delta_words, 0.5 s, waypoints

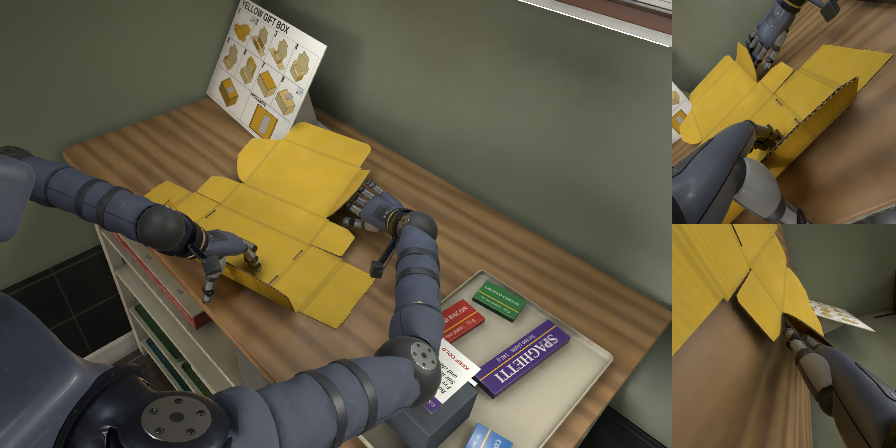R 122 770 877, 23 79 57, -75 -23 62, 27, tips 56 104 74, 26 144 97, 4 149 107, -18 143 99, -40 123 85. L -179 757 694, 0 100 1, -68 1 -73, 96, tips 15 13 123, 21 -105 124, 3 -104 125, -12 -107 122, -28 -104 102. Base. Camera 1653, 2 66 75, 100 -3 0

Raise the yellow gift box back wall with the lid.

R left 26 up 10 away 8 tipnear 2 ccw 2 open 3t501500499i501500500m500507488r501504495l500500500 L left 1 down 13 near 3 tipnear 3 cw 1 tipleft 2t500500500i500500500m505504503r500500500l500500501 B500500500
